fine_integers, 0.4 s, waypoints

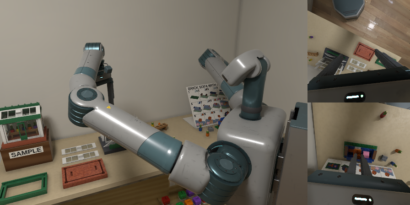R 308 -780 919, 0 0 -100, 54 84 0, 14. L 668 82 1164, 0 0 -100, 0 100 0, 128. Base. Camera -84 763 1561, 53 -77 -35, -83 -55 -2
30821,-77952,91896,8858,30135,12,1440,66788,8189,116380,-12,-31400,-36,12800,0,0,0

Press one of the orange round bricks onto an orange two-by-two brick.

30763,-77907,91229,8854,30134,18,47,66801,8211,116368,-11,-31394,-20,12800,-1,-1,2
